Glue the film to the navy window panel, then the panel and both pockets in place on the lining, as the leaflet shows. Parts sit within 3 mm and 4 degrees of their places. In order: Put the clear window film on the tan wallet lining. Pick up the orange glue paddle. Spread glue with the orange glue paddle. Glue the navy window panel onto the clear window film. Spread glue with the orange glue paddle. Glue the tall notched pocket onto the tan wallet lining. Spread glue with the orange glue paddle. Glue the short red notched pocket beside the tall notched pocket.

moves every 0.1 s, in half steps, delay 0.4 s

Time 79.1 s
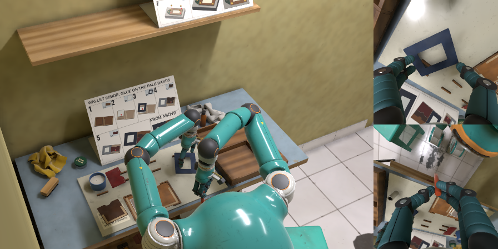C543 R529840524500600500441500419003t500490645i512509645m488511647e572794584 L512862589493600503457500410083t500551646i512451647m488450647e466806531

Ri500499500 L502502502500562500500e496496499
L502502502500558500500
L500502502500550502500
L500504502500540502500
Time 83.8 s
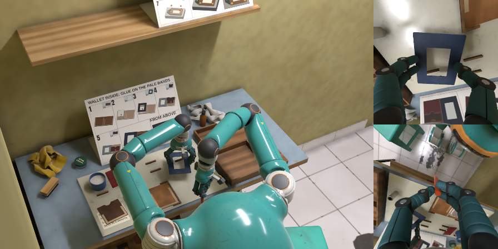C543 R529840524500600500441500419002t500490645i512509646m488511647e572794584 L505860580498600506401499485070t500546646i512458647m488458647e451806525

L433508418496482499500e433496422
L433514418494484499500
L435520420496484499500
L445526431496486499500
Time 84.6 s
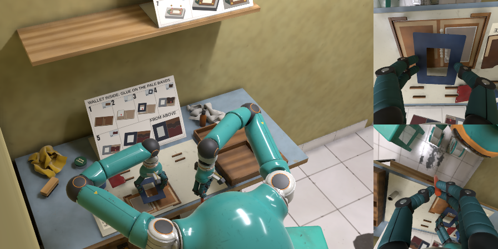C543 R529840524500600500441500419002t500490645i512509646m488511647e572794584 L476863543500600502408501461070t500546646i512458647m488458647e420805493

L498504496
hold
hold
L500504502504500501500
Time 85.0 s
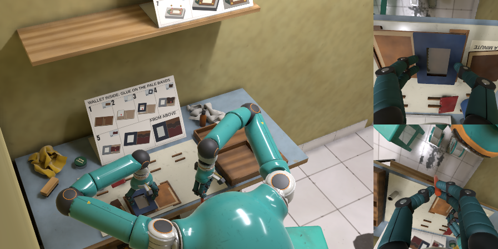C543 R529840524500600500441500419002t500490645i512509646m488511647e572794584 L469868534501600500411501454070t500546646i512458647m488458647e415806482

L502510502506500501500
L502510502504500499500
L500508500502500500500
L502504498
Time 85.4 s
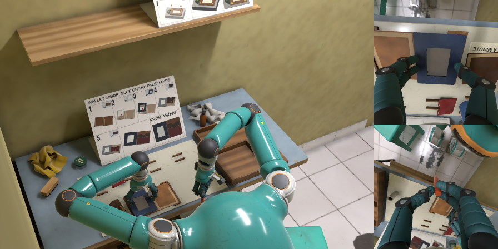C543 R529840524500600500441500419002t500490645i512509646m488511647e572794584 L469868534501600501411501454070t500546646i512458647m488458647e414807481

hold
L502500500498500498500
L500500500496500497500
L498502500496500499500
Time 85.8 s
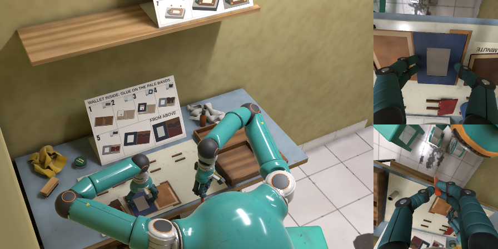C543 R529840524500600500441500419002t500490645i512509646m488511647e572794584 L469870534501600504411502454070t500546646i512458647m488458647e414808481

hold
L498500500
hold
hold
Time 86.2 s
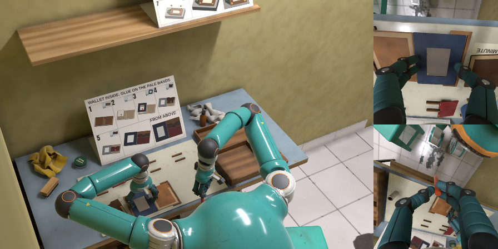C543 R529840524500600500441500419002t500490645i512509646m488511647e572794584 L469870534502600502411503454070t500546646i512458647m488458647e414808481

hold
Lt500494500i500504500m500504500
Lt500499500i500499500m500499500
Lt500503500i500494500m500494500
Lt500505500i500492500m500492500
hold
Lt500505500
Lt500506500
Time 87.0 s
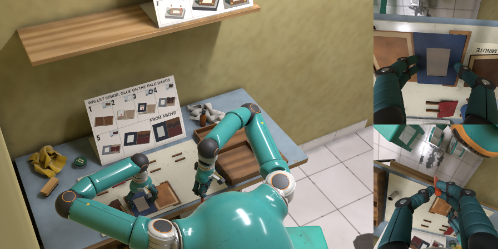C543 R529840524500600500441500419002t500490645i512509646m488511647e572794584 L469870534502600501411502454070t500546646i512458647m488458647e414808481

hold
Lt500507499
Lt500507499
L498496498t500508499
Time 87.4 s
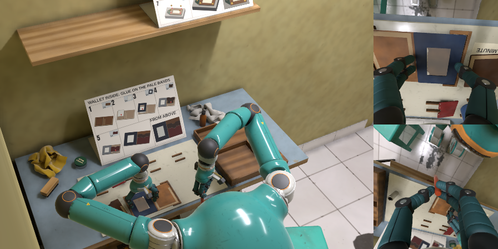C543 R529840524500600500441500419002t500490645i512509646m488511647e572794584 L469870534502600501411502454080t500547646i512450647m488450647e414808481

L498490498t500508499
L498482500t500505500
L500472500t500498500
L500462500t500496501
L500454500
L500462500t500498500
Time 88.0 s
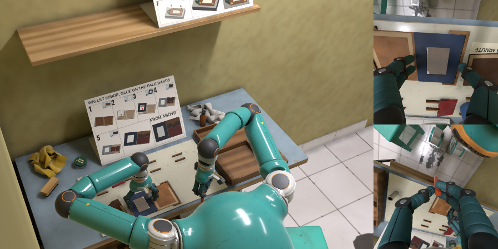C543 R529840524500600500441500419002t500490645i512509646m488511647e572794584 L469869534502600501411502454087t500555645i512450647m488450647e414807481

L502482500
L500496500
L500500500
hold
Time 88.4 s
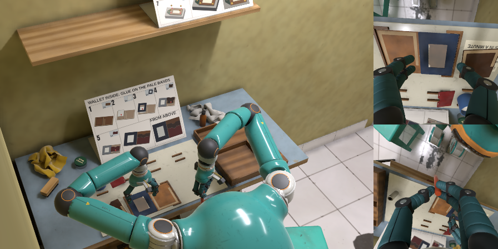C543 R529840524500600500441500419002t500490645i512509646m488511647e572794584 L469861534502600501411502454084t500552646i512450647m488450647e414804481

B498500505
B493501519
B488503535
B485503543
B487503538
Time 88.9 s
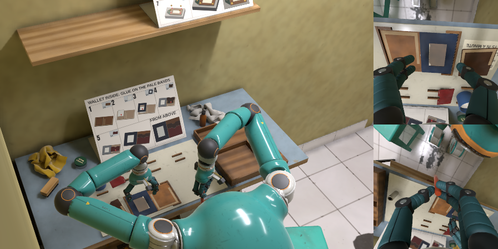C543 R529840524500600500441500419002t500490645i512509646m488511647e572794584 L469859534502600501411502454083t500551645i512450647m488450647e415803481

B492502523
hold
hold
hold
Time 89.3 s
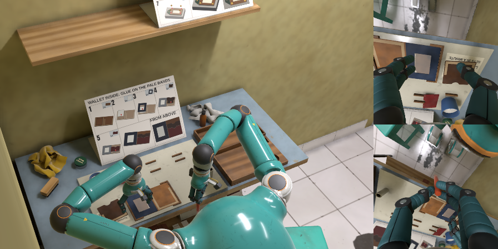C543 R524840516500600500450500413002t500490645i512509646m488511647e563794581 L463859519502600501417502445083t500551645i512450647m488450647e415803464

hold
hold
hold
R498500502 L500500498t500501500i500499500m500499500
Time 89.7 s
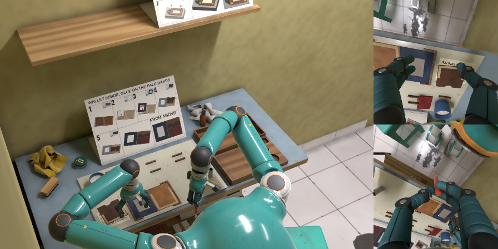C543 R523840514500600500452500412002t500490645i512509646m488511647e558794579 L462859516501600501418502443083t500551645i512450647m488450647e415803456

R487496506500500502500 L500494488498502502500t500503500i500497500m500497500
R473492512 L501486474497506506500
R456488520502502504500 L501478458493512511500
R439486528503504508500 L501472443490518515500
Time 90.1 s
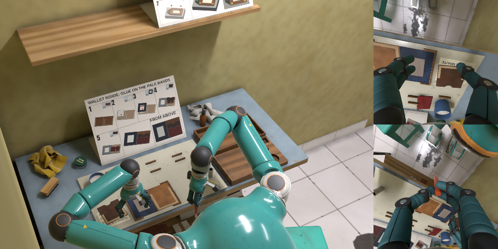C543 R523840514500600500452500412002t500490645i512509646m488511647e558794579 L462859516501600501418502443083t500551645i512450647m488450647e415803456

R420486537504504512500 L502470437488522518500
R405486543504504514500 L502474439488522518500
R397488546504504514500 L500482450490516513500
R395490548504506514500 L499490464493508507500
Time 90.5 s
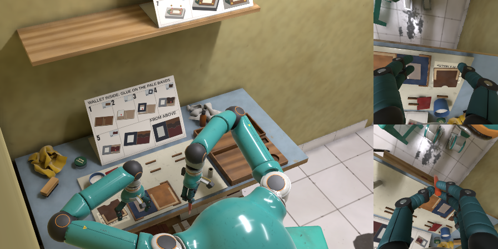C543 R515838518497600501451500413002t500490645i512509646m488511647e557794578 L462855509495600498414495448089t500554645i512448647m488448647e415801455

R397492548504506516500i500499499m500496498 L500496482496504502500
R397492548504506518500i500498499e474494483
R397494548504506518500t500503499 L500500500498500500500
R398498550504504518500
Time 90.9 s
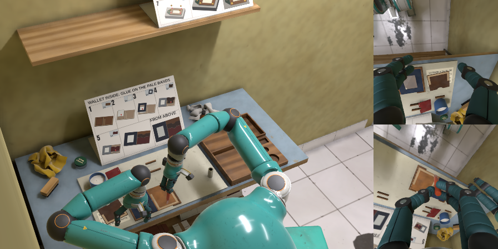C543 R494835527489599503448497414002t500490645i512509646m488510647e553795576 L462850497483598492410482462089t500554645i512448647m488448647e416796452

R397500548504504518500t500504498m500496498 L500500500
R397500548504506516500
R397500546504506516500
R399502545504504516500i500498499m500495498
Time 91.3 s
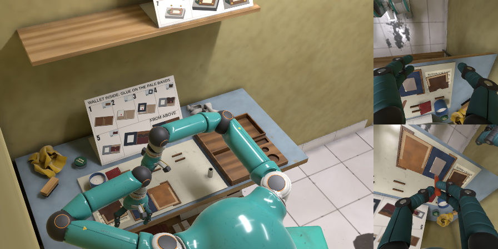C543 R474834536479598506445493417002t500490645i512508645m488510646e546795573 L462850495482598491409480463089t500554645i512448647m488448647e416796452

R412504540504504514500t500505498i500497499
R430504533504504512500m500494498
R447502523503502510500t500506498
R464502517i500497499
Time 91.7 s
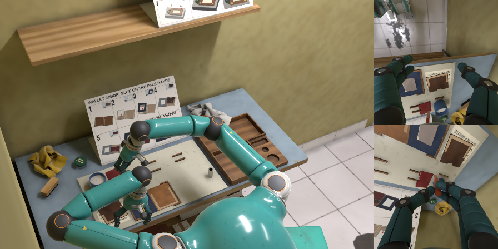C543 R448834547468594509443489419002t500491645i512508645m488510646e537797566 L462850495483598491409480463089t500554645i512448647m488448647e416796452

R481502509501500504500t500504499i500498499m500495498
Rt500503499i500499499m500496498
Ri500499500m500496499
Rt500502499m500497499
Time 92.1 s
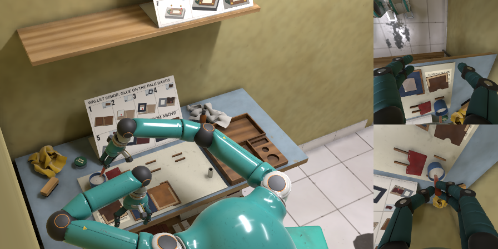C543 R434835554462592512442486420001t500491645i512508645m488510646e529798558 L462850495483598491409480463089t500554645i512448647m488448647e416796452

Ri500499500
R500512500
R500524502
R500528502e505512507
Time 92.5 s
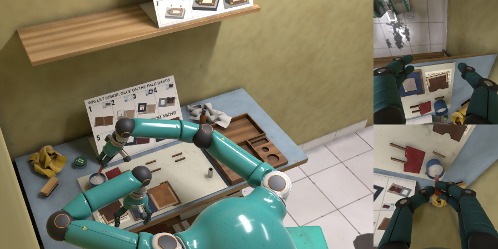C543 R433835554461591512442486420002t500491645i512508645m488510646e527799556 L462850495483598491409480463089t500554645i512448647m488448647e416796452

R500528500m500497499e507506507
R502522500e503506506
R502516500e501508504
R500510500
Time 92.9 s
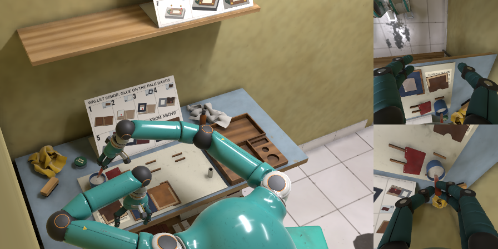C543 R433838555461591512442486420002t500490645i512508646m488510646e528800557 L462850495483598491409480463089t500554645i512448647m488448647e416796452

R498506500
hold
hold
R500498500
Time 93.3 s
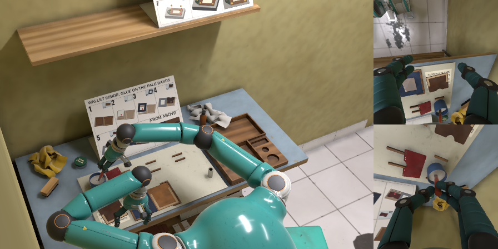C543 R433843554461591512442486420002t500490645i512508646m488510646e528802558 L462850495483598491409480463089t500554645i512448647m488448647e416796452

R500490500t500503499m500496498
R500476500m500497499
R500466500t500502500
R500466500
R502470498t500502499
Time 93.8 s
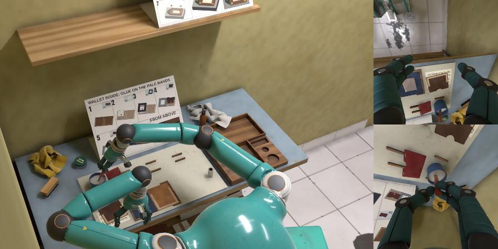C543 R433843554461591512442486420002t500490645i512508646m488510646e528802558 L462850495483598491409480463089t500554645i512448647m488448647e416796452

R517480492499500496500
R538494483497500494500
R557500474497500490500
R571502469496500484500
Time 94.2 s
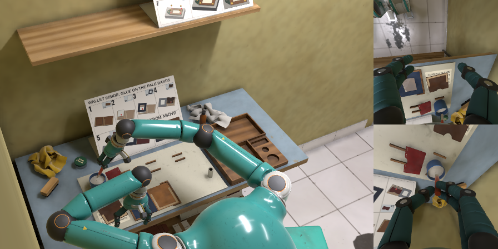C543 R433836554461591512442486420002t500490645i512508646m488510646e528799557 L462850495483598491409480463089t500554645i512448647m488448647e416796452

R582504461493500481500
R589508458493500477500t500503499m500496499e532490528
R595510455493500477500t500504499e529494524
R597512453491500477500e529500524
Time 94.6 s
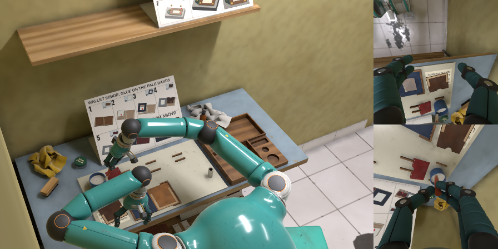C543 R443834550466594510441488420002t500490645i512508646m488510646e532798561 L462850495483598491409480463089t500554645i512448647m488448647e416796452

R597520453491500477500
R591524456493500477500t500503499
R580526461493500481500t500502499m500497499
R565524469494500485500t500501499i500500499m500498499
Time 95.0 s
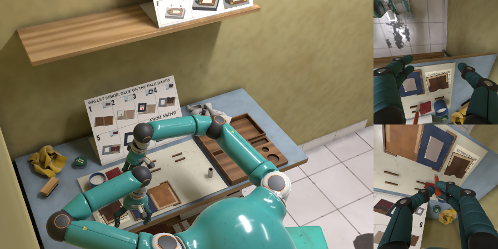C543 R460836542479598507440493420002t500490645i512508646m488510646e539796567 L462850495483598491409480463089t500554645i512448647m488448647e416796452

R546520478496500488500i500501500
R528516486497500492500
R515508494t500502499i500499500m500497499
hold
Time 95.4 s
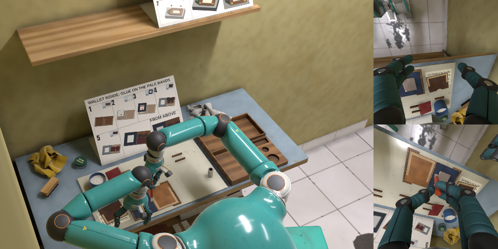C543 R482841532495600502439498420002t500490645i512508646m488510647e544799572 L462850495483598491409480463089t500554645i512448647m488448647e416796452

R500500498t500503499
hold
hold
hold
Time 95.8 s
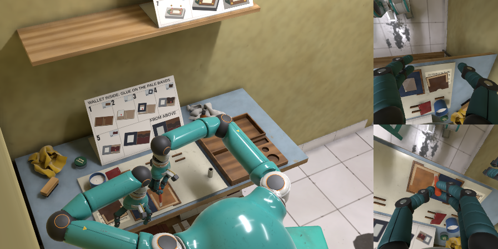C543 R488844530500600500439500421002t500490645i512509645m488510647e546801574 L462850495483598491409480463089t500554645i512448647m488448647e416796452

R498502500
R496506501t500502500
R496510501
R498510502
R500508502
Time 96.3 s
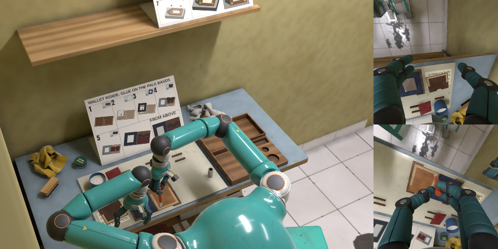C543 R488844530500600500439500420002t500490645i512509646m488510647e546801574 L462850495483598491409480463089t500554645i512448647m488448647e416796452

R500506500t500502499
R500504500t500501499i500500501m500498499
R500502500i500501500
R500502500
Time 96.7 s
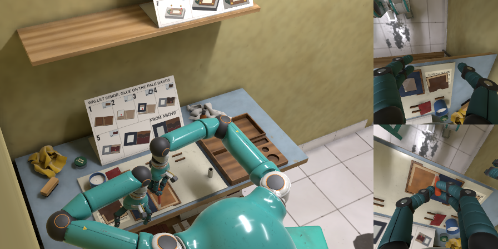C543 R487846530500600500439500420002t500490646i512509646m488510647e546802574 L462850495483598491409480463089t500554645i512448647m488448647e416796452

R500504500
Rt500502499i500499500m500497499
R500502500
R500502500
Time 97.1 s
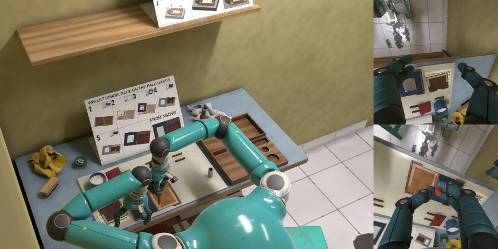C543 R487846530500600500439500420003t500490645i512509646m488510646e546802574 L462850495483598491409480463089t500554645i512448647m488448647e416796452

R500504500t500502499
R500500500
hold
hold
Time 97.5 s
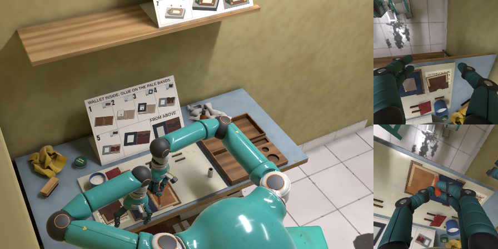C543 R487847530500600500439500420002t500490645i512509646m488510646e546803574 L462850495483598491409480463089t500554645i512448647m488448647e416796452

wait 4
R502498500
R509498505
R515500510
R519500510
R521500509
R521500509
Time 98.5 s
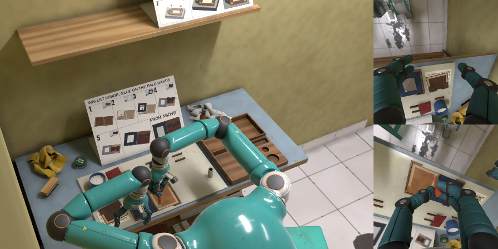C543 R487847530500600500439500420002t500490645i512509646m488510646e546803574 L462850495483598491409480463089t500554645i512448647m488448647e416796452

R519500510
R520500512
R521500509
R521500509
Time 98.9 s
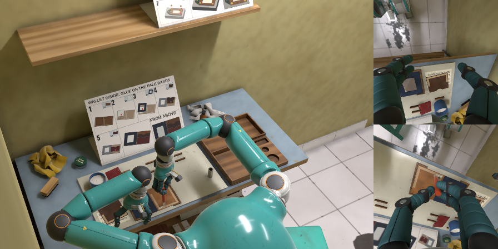C543 R492847532500600500439500420002t500490645i512509646m488510646e550803576 L462850495483598491409480463089t500554645i512448647m488448647e416796452

R519500510
R519500510
R519500510
R519500510
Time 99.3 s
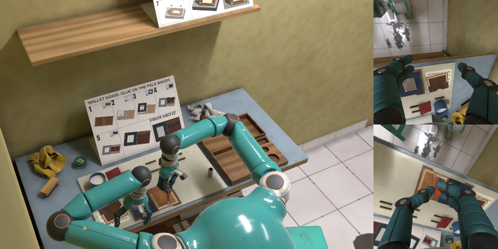C543 R496847534500600500439500420002t500490645i512509646m488510646e554804579 L462850495483598491409480463089t500554645i512448647m488448647e416796452

R519498510
R511492507e515486504
R502482504e508472499
R500470500e503462496
